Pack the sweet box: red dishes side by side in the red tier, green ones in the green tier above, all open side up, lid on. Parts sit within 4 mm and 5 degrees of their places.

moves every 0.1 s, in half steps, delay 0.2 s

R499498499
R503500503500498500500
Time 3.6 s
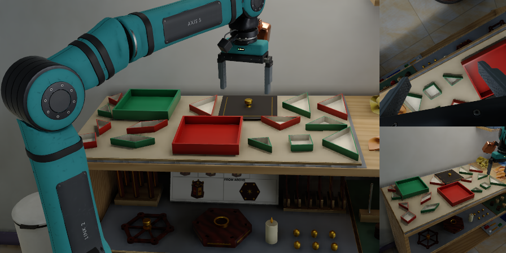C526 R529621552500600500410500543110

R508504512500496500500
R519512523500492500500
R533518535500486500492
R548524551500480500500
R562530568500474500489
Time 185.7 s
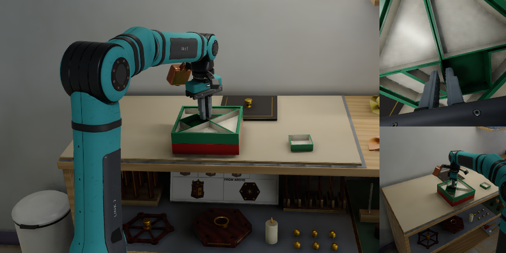C526 R503666614500600500419500441012

R601478461500528500500
R614492455500532500504
R621500451500534500500
R624504448500536500500
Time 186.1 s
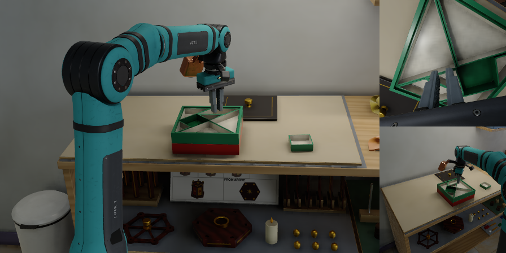C526 R517661609500600500412500453016

R627504448500536497500
R628504450500534497505
R626502451499534499500
R628502453499534499503
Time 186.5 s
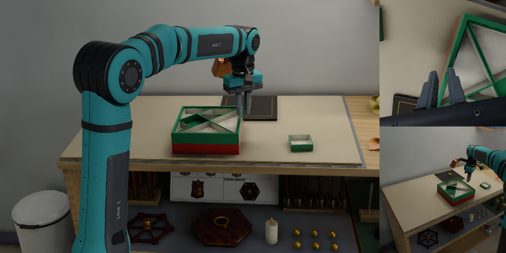C526 R537662601499600500404500471021

R626502451499534499500
R624504451500534497500
R616508455500532497500
R603516459500530497500
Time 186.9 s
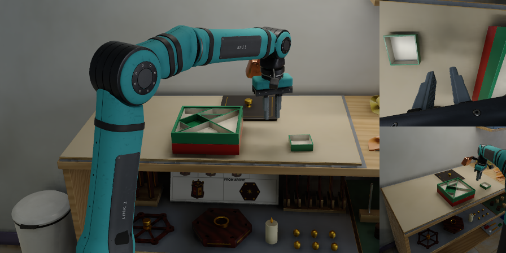C526 R558663593499600500400499490024

R578532469499522499500
R549542479500514500505
R522540491
R507530496500504500497
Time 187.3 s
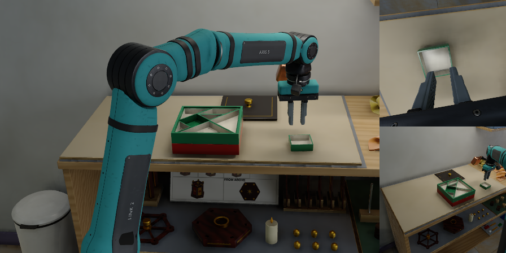C526 R572667588499600500400499504029

R499516499
hold
hold
hold
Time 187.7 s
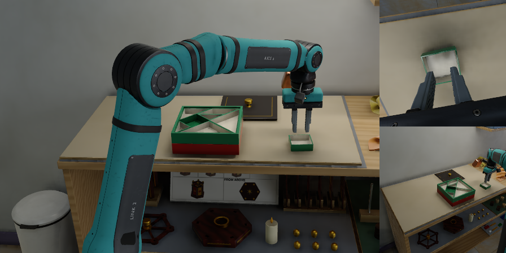C526 R573672588499600500400499506026

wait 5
R497496500
R494496500
hold
hold
hold
hold
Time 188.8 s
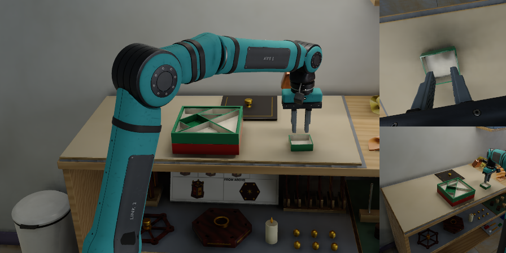C526 R573672588499600500400499506026

R500504500
R500512500
R503526500
R504536502
R503542500
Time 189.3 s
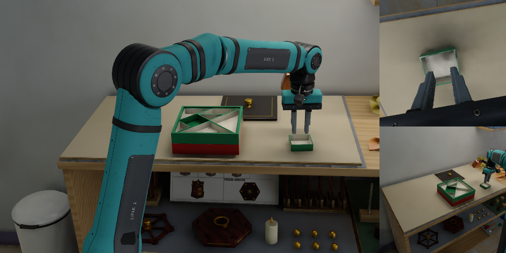C526 R574674588499600500400499506026

R501542501
R499534501
R497524500
hold
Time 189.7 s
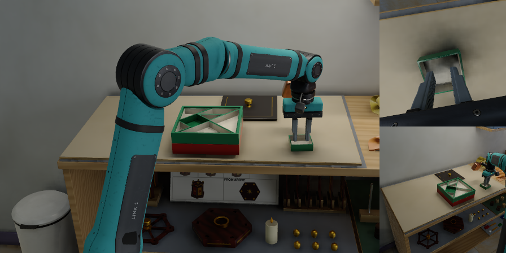C526 R574681588499600500400499506026

hold
hold
hold
R497498500500500497521
hold
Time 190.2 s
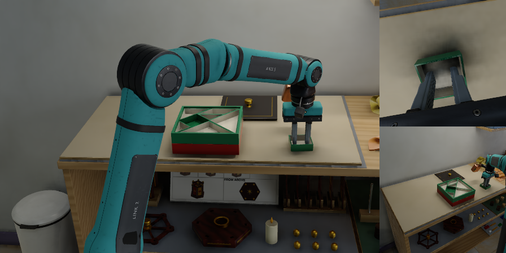C526 R574683588499600500400499506026

hold
R499496499500500500500
hold
hold
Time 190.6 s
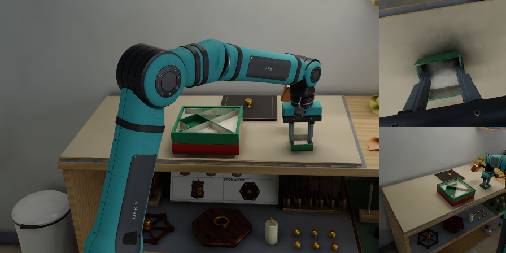C526 R574683588500600500400500506042

hold
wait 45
R496488498
R496474498
R496454498
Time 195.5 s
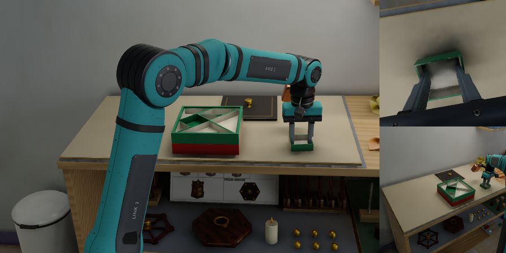C526 R574682588500600500400500506042

R496434498
R497412500
R493398501
R468404510500494500500
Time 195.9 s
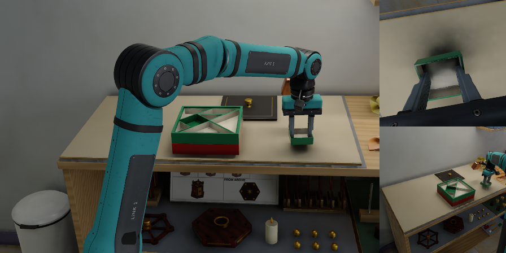C526 R574673588500600500400500506042

R437420517500486500500
R406448525500478500500
R384472528500472500500
R376488528500470500500
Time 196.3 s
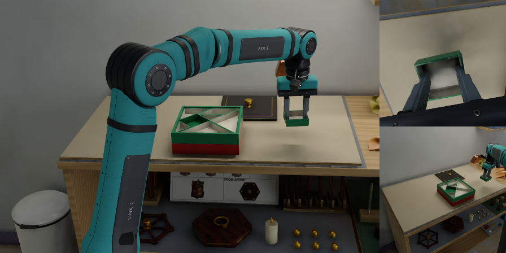C526 R566660591500600500400500500042

R373494530500468500500
R374496532500470500500
R373496533501470501500
R373494533501470501500
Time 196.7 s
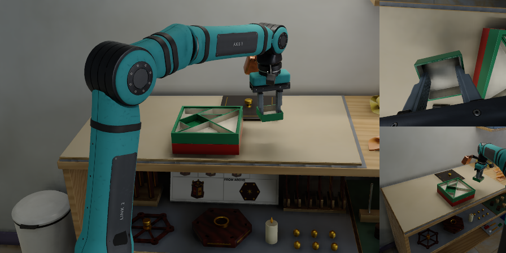C526 R546659596501600500402501482042

R371494532501468501500
R371494532500468500500
R371498532499468501500
R373498530500470503500
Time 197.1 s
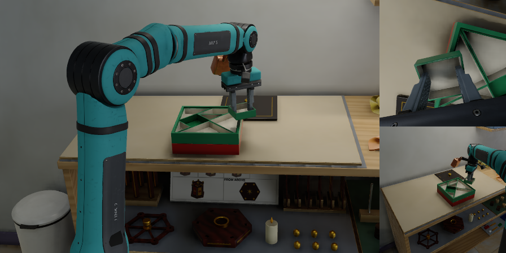C526 R525658601501600500406501465042

R374498532500470503500
R379498531501472501500
R387502531501472501500
R410514523501478501500
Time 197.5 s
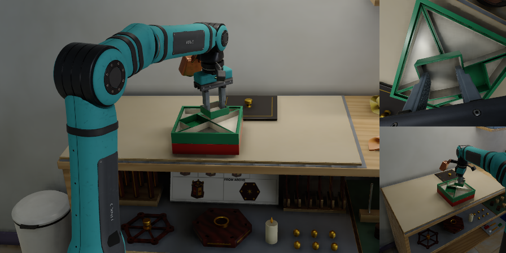C526 R505659607500600500414500450042

R439526516501484501500
R467528509
R484524504
R494514500
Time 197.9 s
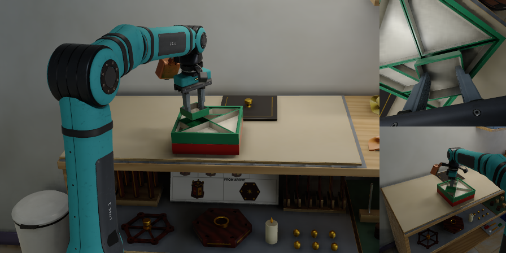C526 R493663610500600500420500441042

hold
R499500499500500500500
hold
hold
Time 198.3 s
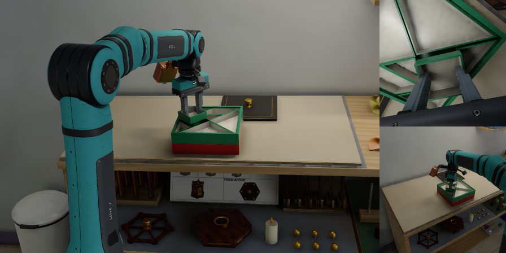C526 R492664611500600500420500440042

hold
R501498499
R503498497
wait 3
R501498499
